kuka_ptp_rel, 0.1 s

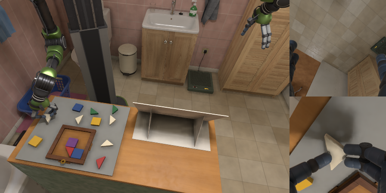R joints 11 -14 111 -35 -78 -116, 387 -343 48, 0 1 -100, -28 96 1, 17, tips 0 -18 129, 12 17 131, -12 17 131. L joints 45 90 1 -29 -110 -48, 545 752 415, 10 11 -99, -99 0 -10, 126, tips 0 75 145, 12 -74 147, -12 -74 147. Torso joints 781. Base. Camera 1108 -77 897, -60 26 -75, 36 93 3

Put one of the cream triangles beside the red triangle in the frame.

R: GRIP(2.4)
R: SET_thumb({thumb_x 0.0, thumb_y 1.5, thumb_z -1.5})
R: SET_index({index_x 0.0, index_y -2.0, index_z -0.6})
R: SET_middle({middle_x 0.0, middle_y -1.5, middle_z -1.5})
